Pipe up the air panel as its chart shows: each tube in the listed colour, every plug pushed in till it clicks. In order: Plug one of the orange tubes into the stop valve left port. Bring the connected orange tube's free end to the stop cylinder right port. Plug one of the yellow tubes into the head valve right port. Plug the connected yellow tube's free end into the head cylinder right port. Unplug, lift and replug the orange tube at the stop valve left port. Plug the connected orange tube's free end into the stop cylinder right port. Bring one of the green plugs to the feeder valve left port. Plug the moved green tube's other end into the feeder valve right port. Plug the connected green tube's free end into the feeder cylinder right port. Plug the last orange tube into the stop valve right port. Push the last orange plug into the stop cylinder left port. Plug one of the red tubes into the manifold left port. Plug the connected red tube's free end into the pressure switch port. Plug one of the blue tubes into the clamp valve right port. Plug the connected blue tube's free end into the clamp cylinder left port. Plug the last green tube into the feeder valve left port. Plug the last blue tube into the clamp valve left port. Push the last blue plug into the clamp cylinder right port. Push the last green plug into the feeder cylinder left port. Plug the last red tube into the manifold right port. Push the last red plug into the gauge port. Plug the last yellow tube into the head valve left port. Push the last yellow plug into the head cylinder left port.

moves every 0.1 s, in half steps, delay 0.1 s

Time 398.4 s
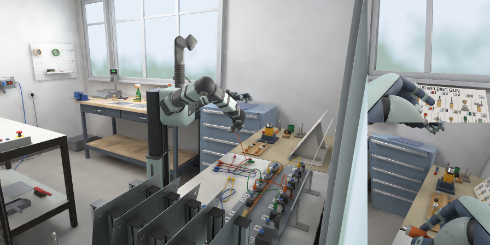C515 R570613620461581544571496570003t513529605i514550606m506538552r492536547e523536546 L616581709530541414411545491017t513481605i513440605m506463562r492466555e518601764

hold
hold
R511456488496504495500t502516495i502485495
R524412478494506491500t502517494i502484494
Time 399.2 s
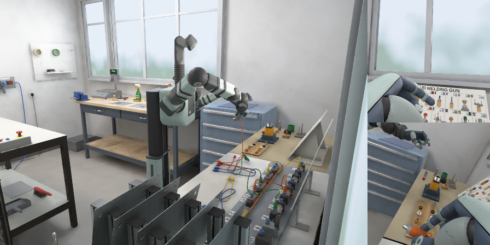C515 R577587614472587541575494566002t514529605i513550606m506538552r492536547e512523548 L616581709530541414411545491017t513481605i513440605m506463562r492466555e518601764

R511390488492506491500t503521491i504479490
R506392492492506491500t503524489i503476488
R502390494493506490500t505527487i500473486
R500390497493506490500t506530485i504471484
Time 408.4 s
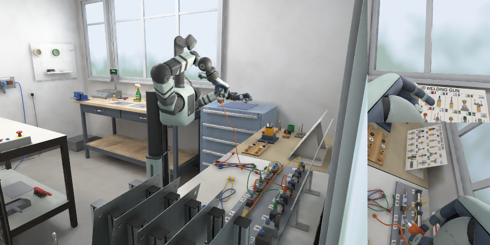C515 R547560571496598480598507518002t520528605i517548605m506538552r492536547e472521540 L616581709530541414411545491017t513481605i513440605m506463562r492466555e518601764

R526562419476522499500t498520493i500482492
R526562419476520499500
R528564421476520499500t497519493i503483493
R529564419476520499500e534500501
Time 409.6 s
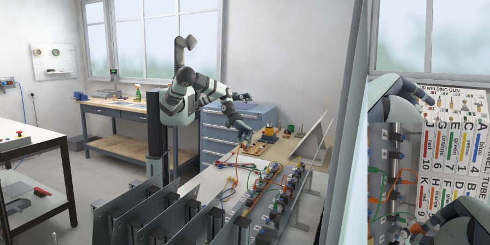C515 R565602517475574437595504468001t517530605i513550606m506538552r492536547e500525541 L616581709530541414411545491017t513481605i513440605m506463562r492466555e518601764

R523588440484512498500t497518493i504480491
R520594447491508498500
R518594456
R514586468e530562490
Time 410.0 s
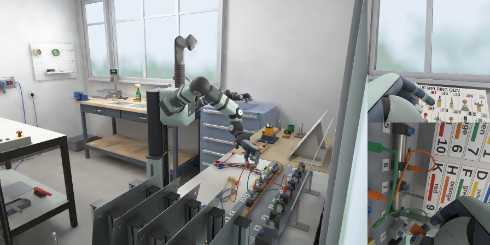C515 R570621504470567433592501460001t516530605i513550606m506538552r492536547e516536542 L616581709530541414411545491017t513481605i513440605m506463562r492466555e518601764

R509572479
R505552486
R503534492t498515494i503482493
R501516496t497510497i502488496
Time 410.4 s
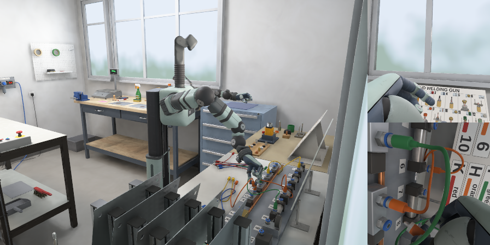C515 R572636500470568433592500460002t514529605i513550606m506538552r492536547e522548541 L616581709530541414411545491017t513481605i513440605m506463562r492466555e518601764

Rt499510497i502490497
hold
hold
hold
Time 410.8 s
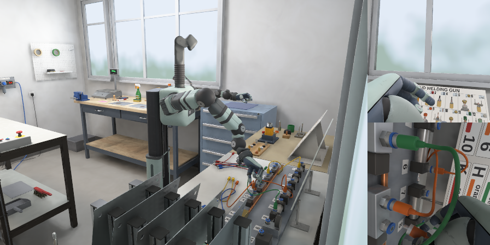C515 R573637499471568433592500460003t512529605i514550606m506538552r492536547e523548540 L616581709530541414411545491017t513481605i513440605m506463562r492466555e518601764

hold
R499498502
hold
hold
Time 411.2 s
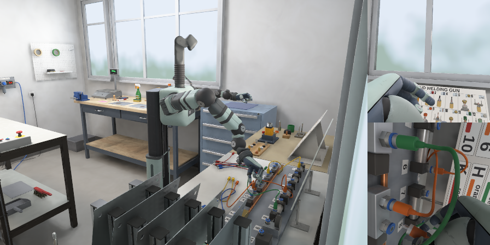C515 R573637500471568433592500460003t512529605i514550606m506538552r492536547e523548540 L616581709530541414411545491017t513481605i513440605m506463562r492466555e518601764

hold
hold
hold
hold
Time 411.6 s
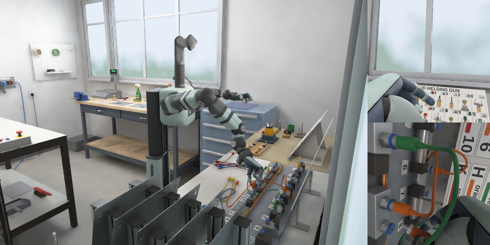C515 R573637500471568433592500460003t512529605i514550606m506538552r492536547e523548541 L616581709530541414411545491017t513481605i513440605m506463562r492466555e518601764

hold
hold
hold
hold
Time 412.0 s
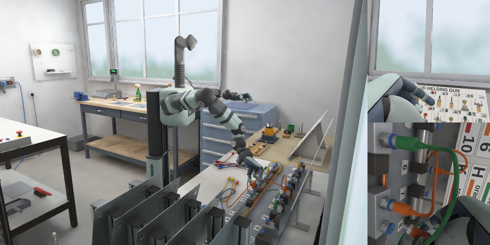C515 R573637500471568433592500460003t512529605i514550606m506538552r492536547e523548541 L616581709530541414411545491017t513481605i513440605m506463562r492466555e518601764

R494504501489500502500
R492510501475500503500
R493512502472500504500
R493512502472500504500
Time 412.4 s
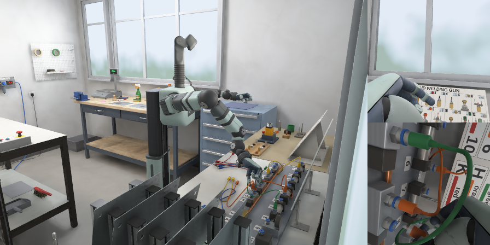C515 R572638499470559425592497460003t512529605i514550606m506538552r492536547e526551543 L616581709530541414411545491017t513481605i513440605m506463562r492466555e518601764

R493512502471500505500
R492512501472500504500
R493512500483500502500m500500501
R496512499t501512496i501487496
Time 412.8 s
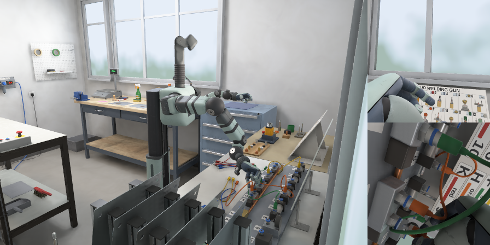C515 R571640500469542415592492462003t512529605i514550606m506538552r492536547e536562550 L616581709530541414411545491017t513481605i513440605m506463562r492466555e518601764

R494512498498500499500t502514495i502486495
R494510498498500496500t502516494i503484494
R494510498498500496500t502517494i503482493
R494512498500500497500t502517493i503481492
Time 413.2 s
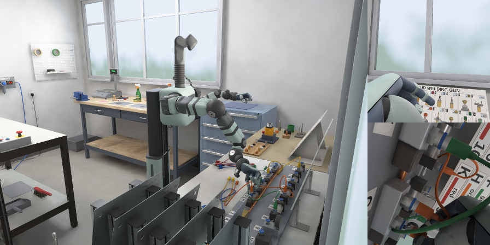C515 R571641500469541414592489462000t513531604i514549606m506538553r492536547e536564550 L616581709530541414411545491017t513481605i513440605m506463562r492466555e518601764

Rt502516494
R494506498500500500500i503482493
R494506498
hold
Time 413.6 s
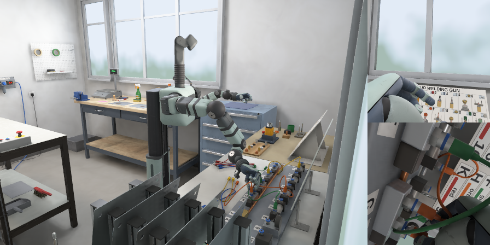C515 R571642500470541414592488462000t512532604i513550606m506538553r492536547e536565550 L616581709530541414411545491017t513481605i513440605m506463562r492466555e518601764

hold
hold
hold
hold
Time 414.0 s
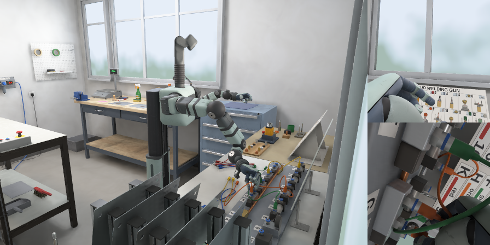C515 R571642500470541414592488462000t512531604i513550606m506538553r492536547e536565550 L616581709530541414411545491017t513481605i513440605m506463562r492466555e518601764

hold
hold
R494508498501500498500t503520492i504477490
R494512498500500497500t505527487i506470485
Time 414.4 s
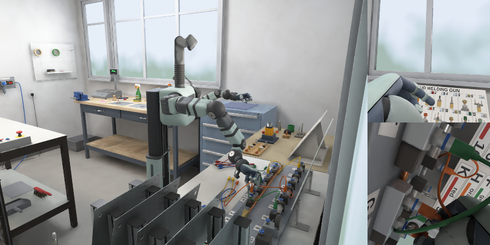C515 R571642500470541414592488462001t511531604i513551606m506538553r492536547e536565550 L616581709530541414411545491017t513481605i513440605m506463562r492466555e518601764

R494514498500502497500t505528486i506469484
R493514500500502497500i506469483
R493514500501500498500t506528486
hold
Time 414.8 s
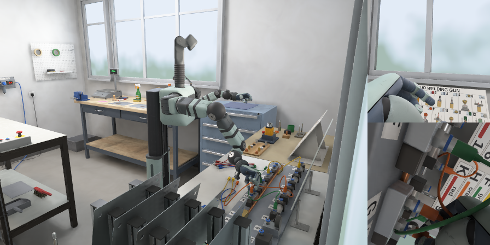C515 R571643500471540413591484462000t510532604i513551606m506538553r492536547e537567551 L616581709530541414411545491017t513481605i513440605m506463562r492466555e518601764

hold
R492510497
hold
hold
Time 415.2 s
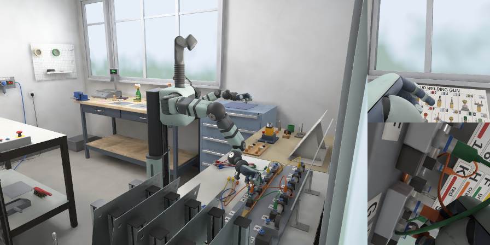C515 R571643500471541413591484462000t509532604i513551606m506538553r492536547e537567551 L616581709530541414411545491017t513481605i513440605m506463562r492466555e518601764

hold
hold
hold
hold
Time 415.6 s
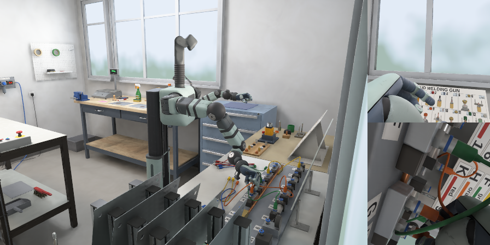C515 R571643500471541413591484462000t509532604i513551606m506538553r492536547e537567551 L616581709530541414411545491017t513481605i513440605m506463562r492466555e518601764

hold
R491514498500500500500
R491518498501500498500
R491520498501500498500
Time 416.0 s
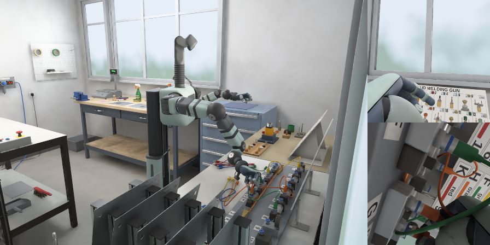C515 R571643500472540413591483463000t509532604i513551606m506538553r492536547e537568551 L616581709530541414411545491017t513481605i513440605m506463562r492466555e518601764

R491520498501502498500
R491520498501502498500
R491518498503500500500
hold
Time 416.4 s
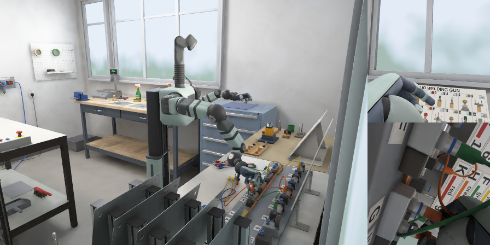C515 R571644500472540412591480462000t506534603i513552606m506538553r492536547e537570552 L616581709530541414411545491017t513481605i513440605m506463562r492466555e518601764

hold
hold
hold
R488516499
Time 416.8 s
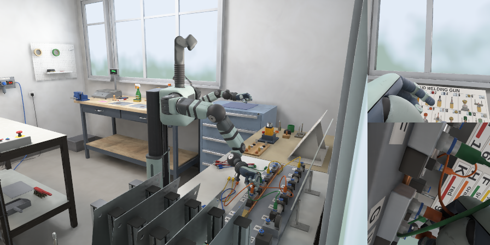C515 R571644500473540412591480463000t506534603i513552606m506538553r492536547e537570551 L616581709530541414411545491017t513481605i513440605m506463562r492466555e518601764

hold
R486516499
hold
R490516497
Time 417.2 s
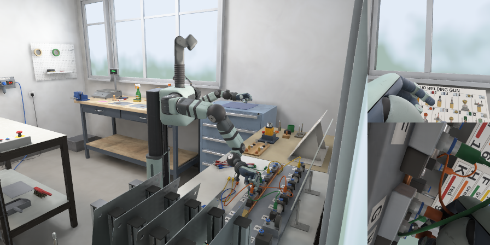C515 R571644500473540413591480463000t507534603i513553606m506538553r492536547e537570551 L616581709530541414411545491017t513481605i513440605m506463562r492466555e518601764

R492514497
R495512496
hold
hold
